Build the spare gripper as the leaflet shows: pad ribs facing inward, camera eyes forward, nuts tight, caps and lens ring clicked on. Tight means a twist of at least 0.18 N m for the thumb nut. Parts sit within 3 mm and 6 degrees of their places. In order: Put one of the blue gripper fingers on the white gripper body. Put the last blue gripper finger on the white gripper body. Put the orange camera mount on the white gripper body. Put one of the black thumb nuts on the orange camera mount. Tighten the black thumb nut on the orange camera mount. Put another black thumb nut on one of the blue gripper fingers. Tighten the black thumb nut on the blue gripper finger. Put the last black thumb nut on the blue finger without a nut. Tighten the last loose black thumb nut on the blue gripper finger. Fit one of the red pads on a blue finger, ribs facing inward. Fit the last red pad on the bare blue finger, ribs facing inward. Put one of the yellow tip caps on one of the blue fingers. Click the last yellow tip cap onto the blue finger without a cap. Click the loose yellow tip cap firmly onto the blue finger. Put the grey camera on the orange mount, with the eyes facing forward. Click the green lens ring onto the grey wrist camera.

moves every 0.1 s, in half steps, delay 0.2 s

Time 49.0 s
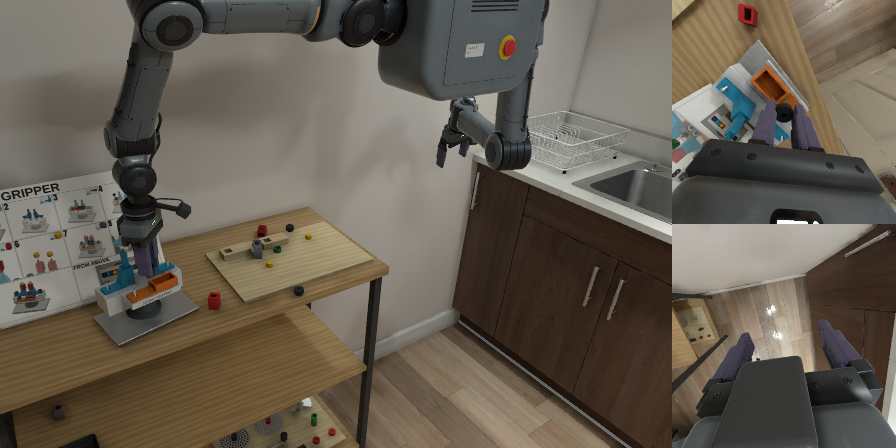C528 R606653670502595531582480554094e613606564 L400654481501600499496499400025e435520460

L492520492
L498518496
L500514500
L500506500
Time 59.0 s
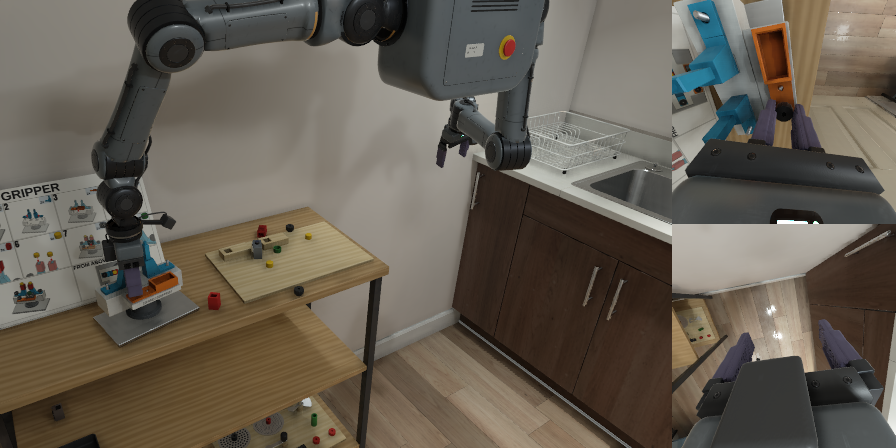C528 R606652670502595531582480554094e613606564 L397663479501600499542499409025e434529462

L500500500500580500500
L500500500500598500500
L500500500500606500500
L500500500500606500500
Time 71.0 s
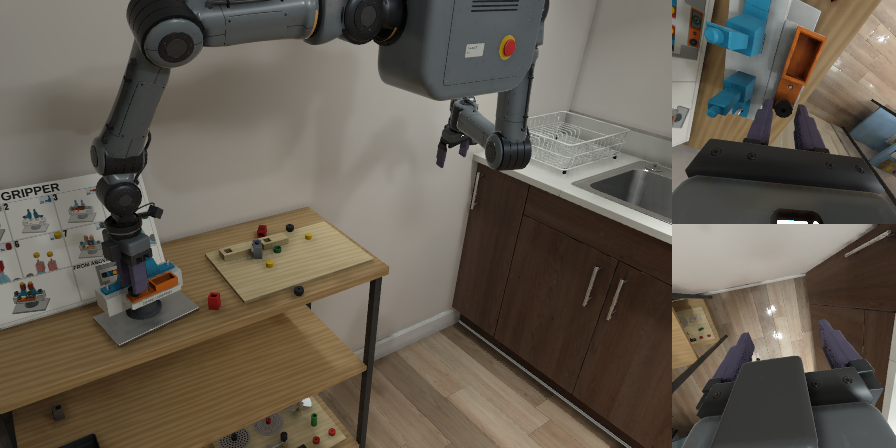C528 R606653670502595531582480554094e613606564 L397661479501600500586499450032e434526462

L498500502500388500500
L500500502500386500500
L500500500500386500500
L500498500500386500500
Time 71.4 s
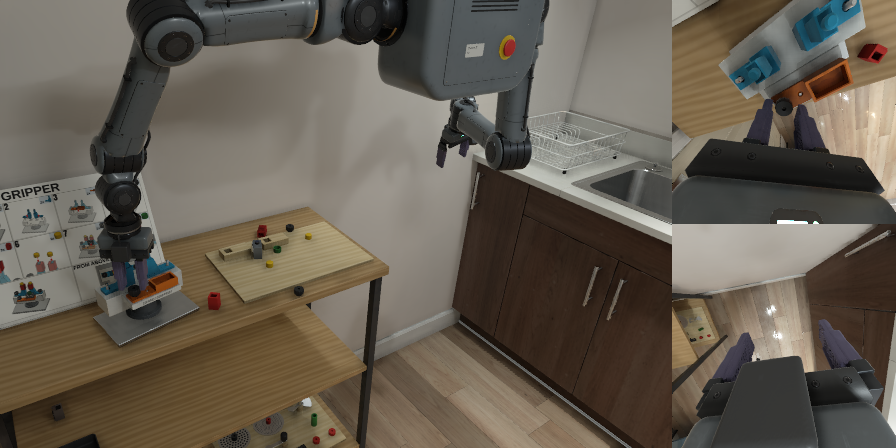C528 R606652670502595531582480554094e613606564 L397660478501600501596499527032e434526462

L500498500500386500500
L500500500500386500500
L500500500500386500500
L500500500500386500500
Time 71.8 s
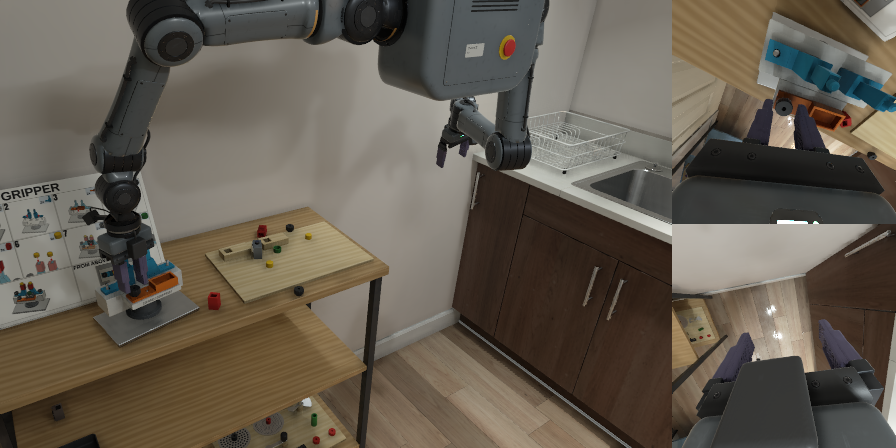C528 R606652670502595531582480554094e613606564 L398660477500600501540499592032e434526462

L500500500500386500500
L500500500500386500500
L500500500500386500500
L500500500500386500500
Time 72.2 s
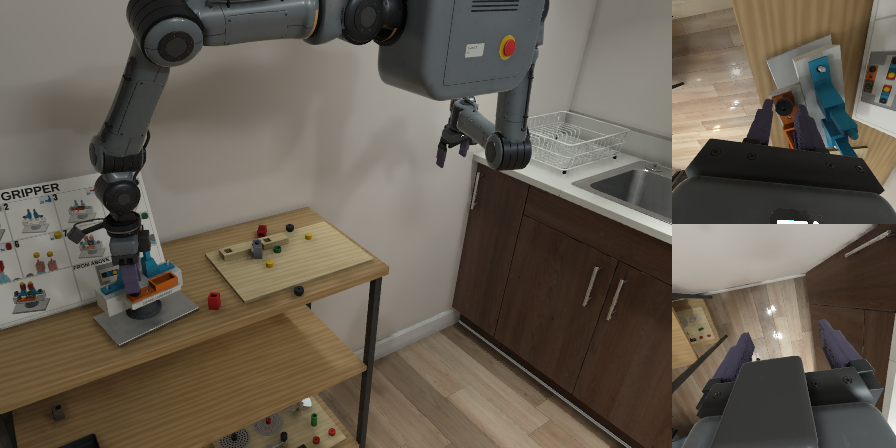C528 R606653670502595531582480554094e613606564 L398660477499600501454499589032e434526462

L500500500500386500500
L500500500500386500500
L500500500500386500500
L502500500500386500500
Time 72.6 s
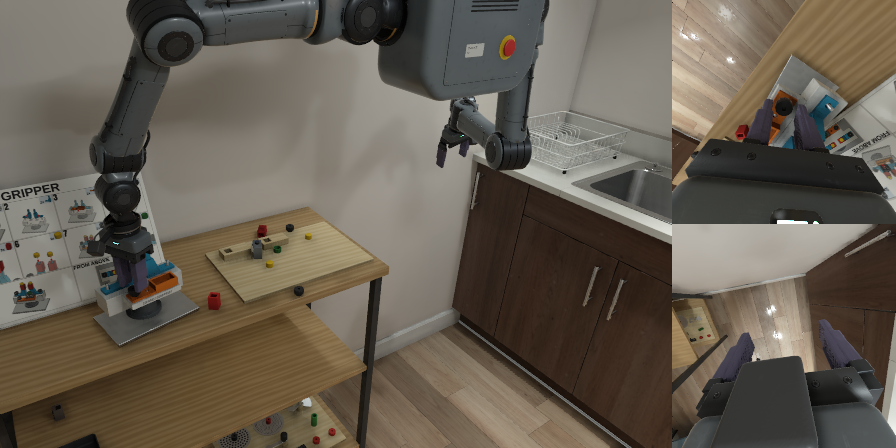C528 R606652670502595531582480554094e613606564 L399660478498600500402499521032e434526462

L502500500500386500500
L500500500500386500500
L498500500500386500500
L500500500500386500500
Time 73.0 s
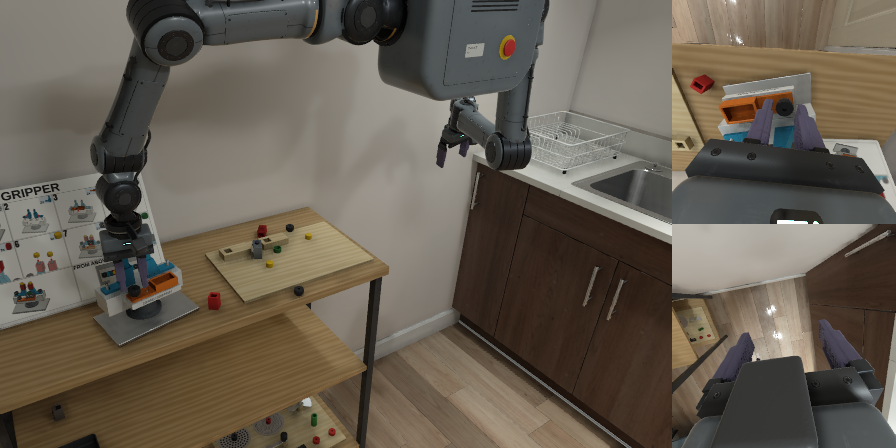C528 R606652670502595531582480554094e613606564 L399660479499600498429498430032e434526462

L502500500500386500500
L500500500502390500500
L500500500502406500500
L500500500500428500500
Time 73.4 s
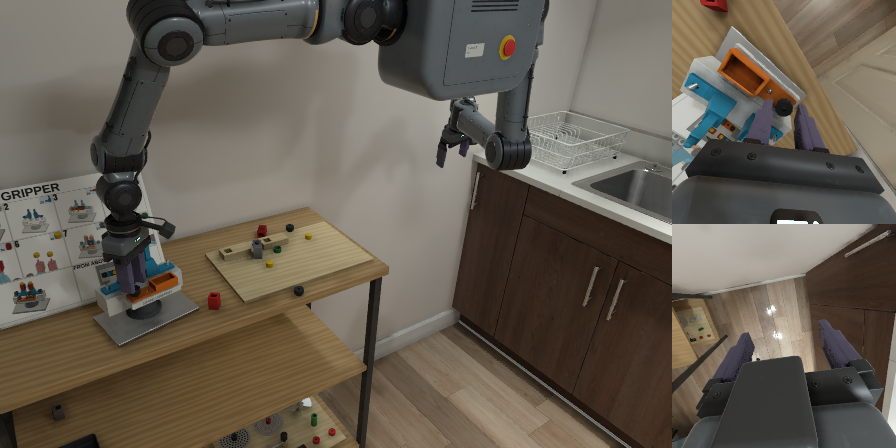C528 R606652670502595531582480554094e613606564 L398660479501600499508499400032e434526462

L500500502500460500500
L500500502500486500500
hold
hold
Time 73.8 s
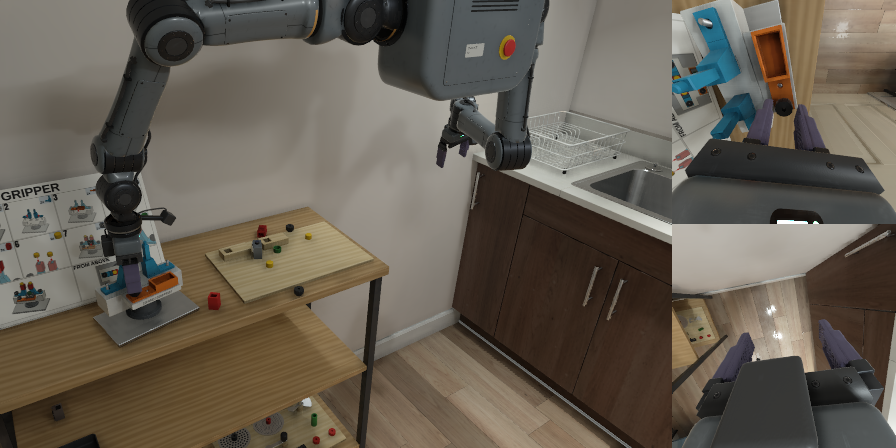C528 R606652670502595531582480554094e613606564 L397660479501600499541499409032e434526462

L500510500
L502518500500502498492
L502514500
L498504500500500500500
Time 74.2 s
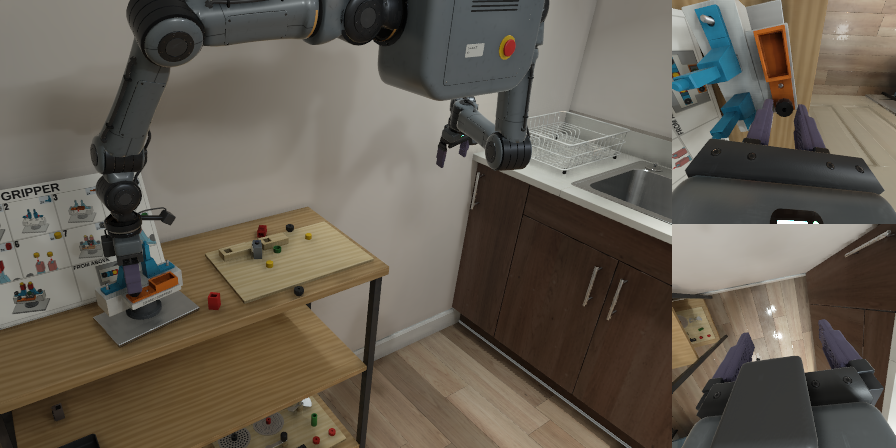C528 R606653670502595531582480554094e613606564 L398662479502600499541498409032e434528462

hold
hold
hold
hold
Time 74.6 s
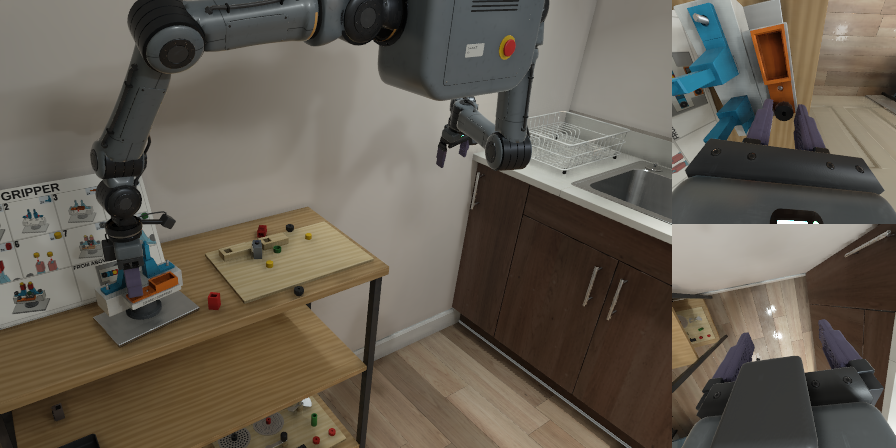C528 R606652670503595531582480554094e613606564 L397663479502600499541498409032e434529462

L500500502500500500492
hold
hold
L500500502500504500500
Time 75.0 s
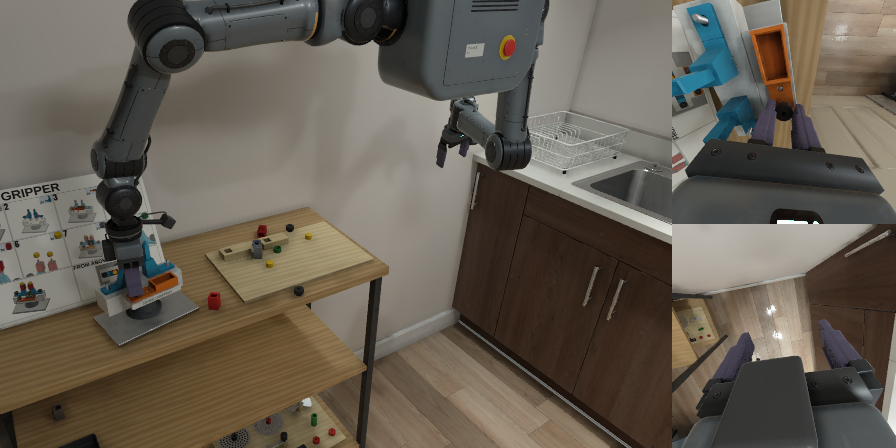C528 R606653670502595531582480554094e613606564 L398663479502600499541498409025e434529462

L500500500500528500500
L500500500500554500500
L500500500500580500500
L500500500500598500500
L500500500500604500500
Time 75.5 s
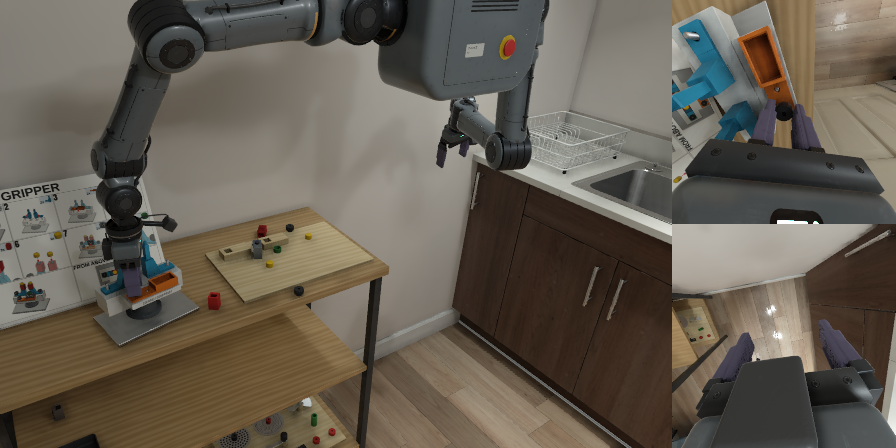C528 R606653670502595531582480554094e613606564 L398663479501600498513498401025e434529462

L500502502502606500500
L500500502500608500500
L500500502500606500500
L500500502500606500500
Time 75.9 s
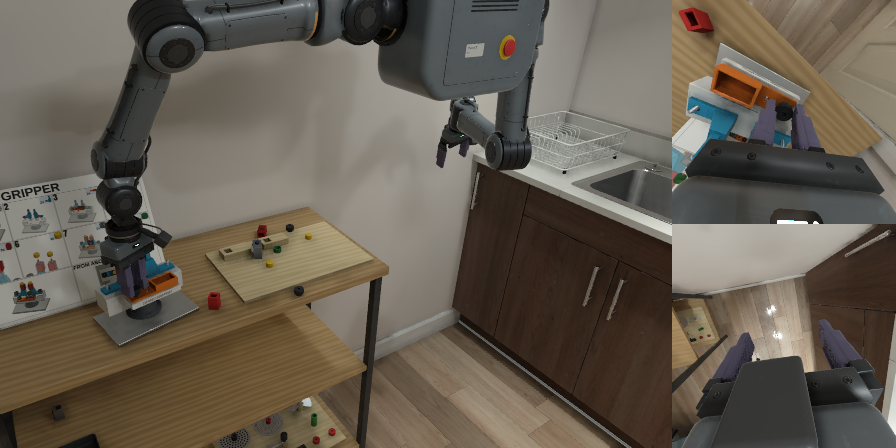C528 R606653670502595531582480554094e613606564 L399663479500600498437498422025e434529462

L500500504500606500500
L502500504500606498500
L502500504502606498500
L502500504502608498500
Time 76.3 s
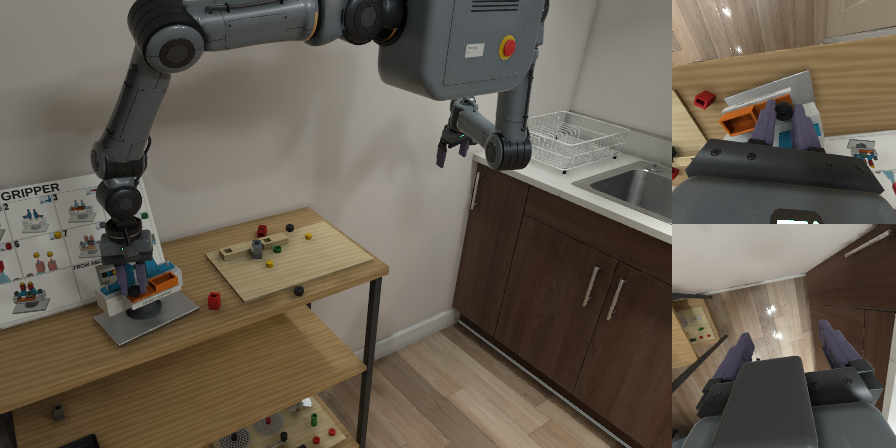C528 R606653670502595531582480554094e613606564 L399663478498600498400498493025e434529462

L504500504502606500500
L504498504500606500500
L504498502500608498500
L504498502500606498500
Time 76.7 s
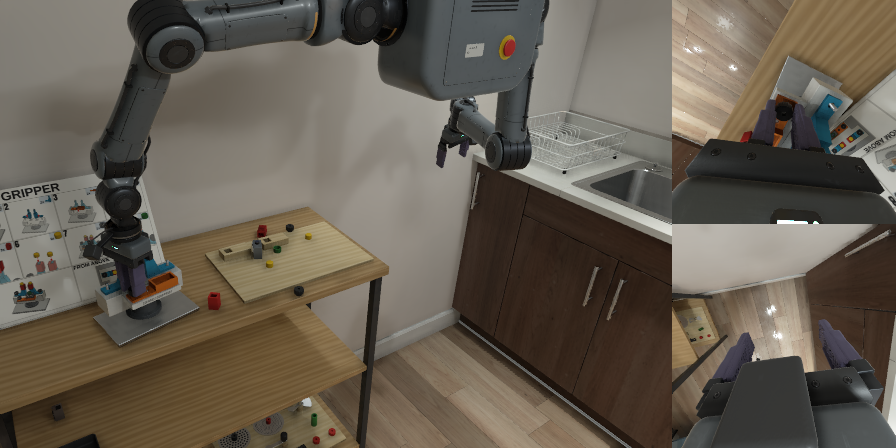C528 R606653670502595531582480554094e613606564 L398663477498600500427498568025e434529462

L504500502500606498500
L504500502500606498500
L504500500500606498500
L504498500500606498500
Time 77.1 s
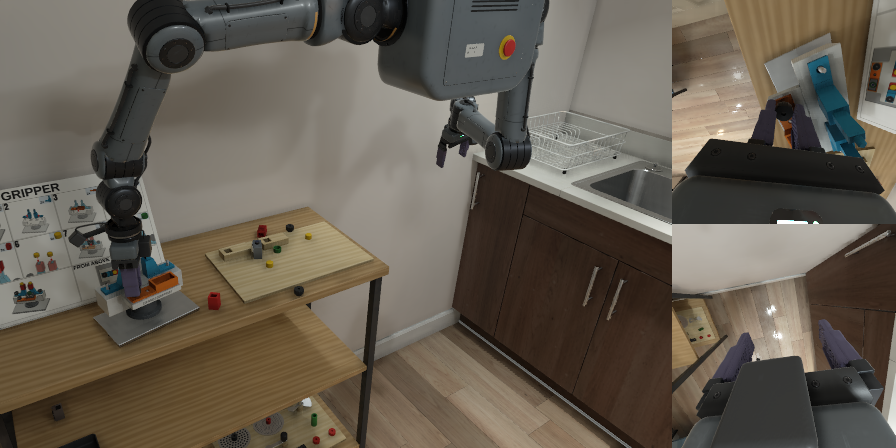C528 R606652670502595531582480554094e613606564 L398663477498600501500499600025e434529462

L504498500500608498500
L504498500500606498500
L504498498500606498500
L504498498500606498500
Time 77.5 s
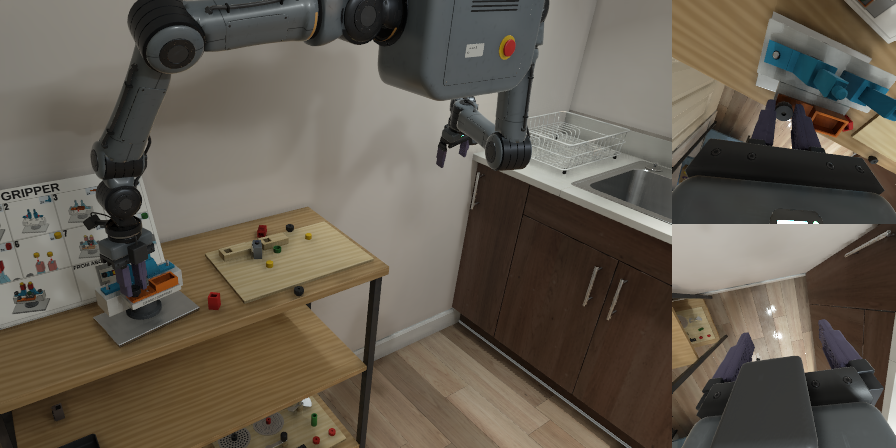C528 R606653670502595531582480554094e613606564 L397663478500600502574499568025e434529462

L504500498500606498500
L504500498500606500500
L502500498500604500500
L502500498498588498500
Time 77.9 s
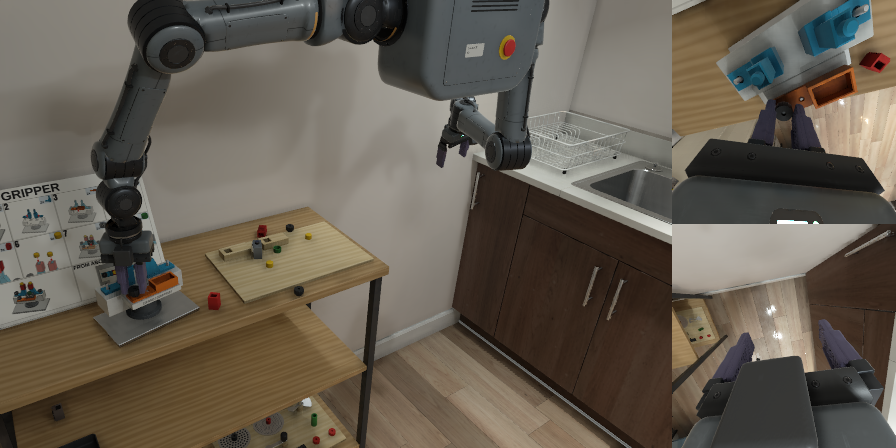C528 R606652670502595531582480554094e613606564 L397663479501600501598499482025e434529462

L502500498498566500514
L502500498500538500507
hold
hold
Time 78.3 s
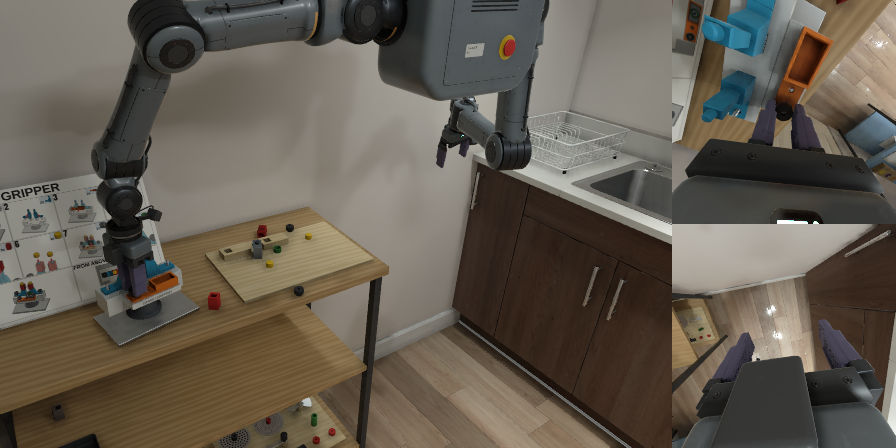C528 R606652670502595531582480554094e613606564 L397663479501600500578499437025e434529462

hold
hold
L498498500
L498492500
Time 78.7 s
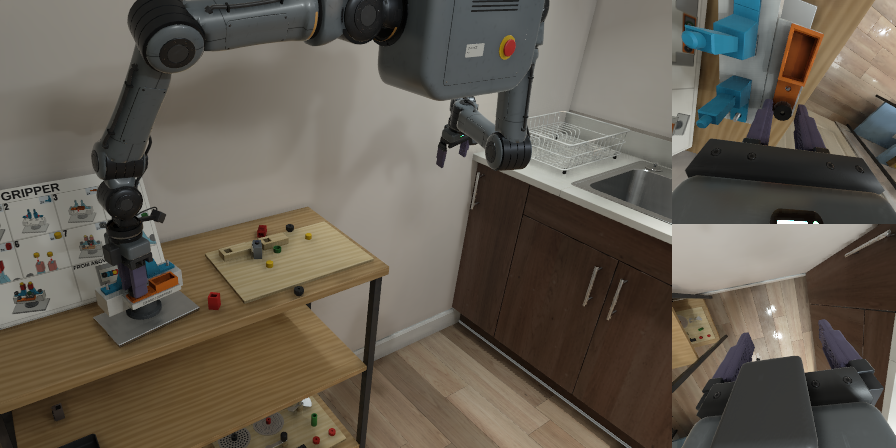C528 R606653670502595531582480554094e613606564 L397663479502600500577499436032e434529462

L500486500500496500500
L500486500500474500500
L500492500500446500500
L500496500500420500500
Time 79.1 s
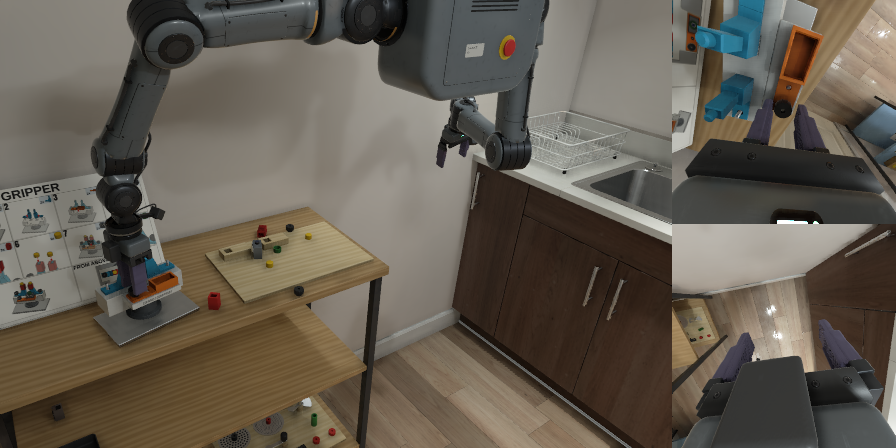C528 R606653670502595531582480554094e613606564 L397661479501600500582499443032e434526462

L500500500500402500500
L500500500500396500500
L500500500500394500500
L500500500500394500500
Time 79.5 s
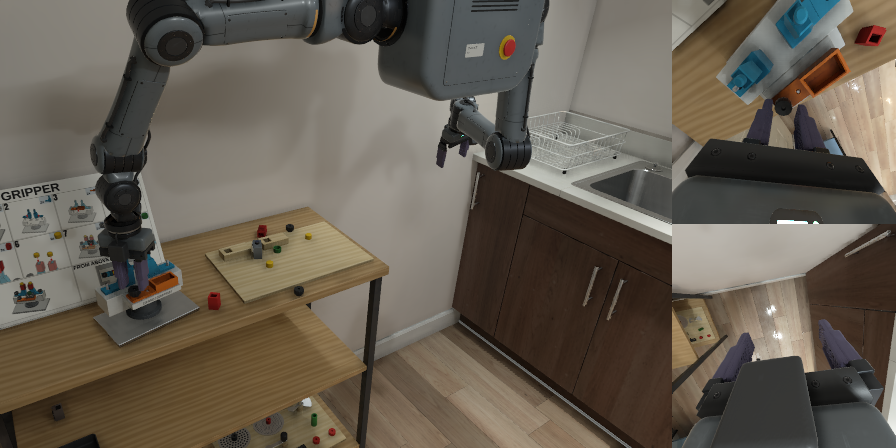C528 R606653670502595531582480554094e613606564 L397660478501600501600499509032e434526462

L500500500500396500500
L500500500500394500500
L500500500500394500500
L500500502500396500500
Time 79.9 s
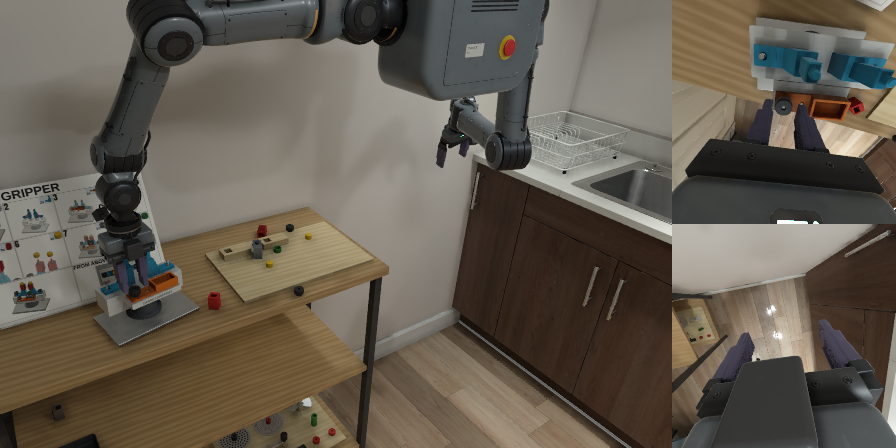C528 R606652670502595531582480554094e613606564 L398660477500600502561499579032e434526462

L500500502500396500500
L500500500500394500500
L500500500500394500500
L500500500500394500500
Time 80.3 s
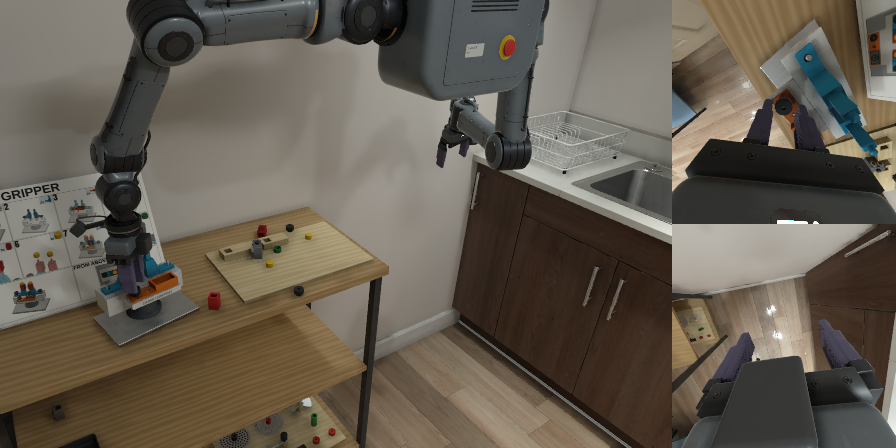C528 R606652670502595531582480554094e613606564 L398660477499600501485499599032e434526462

L500500500500396500500
L500500500500396500500
L500498500500394500500
L500500500500394500500
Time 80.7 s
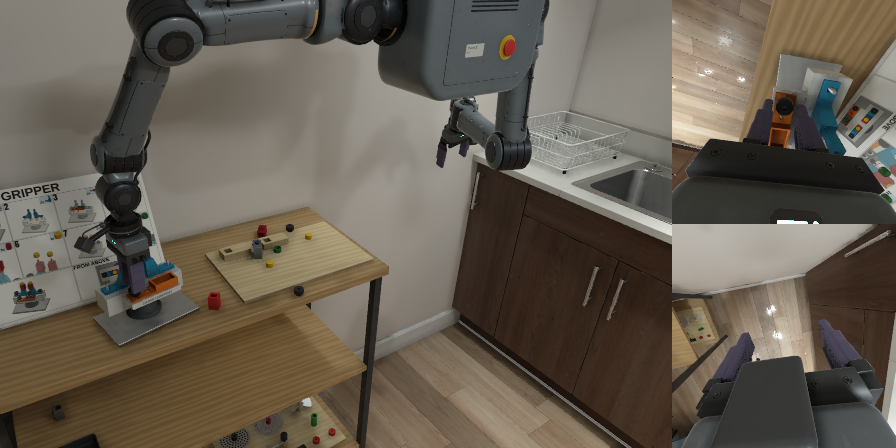C528 R606653670502595531582480554094e613606564 L399660478498600500418498557032e434526462

L500502500500398500500
L500502500500412498500
L500500498500434498500
L500500500500464500500
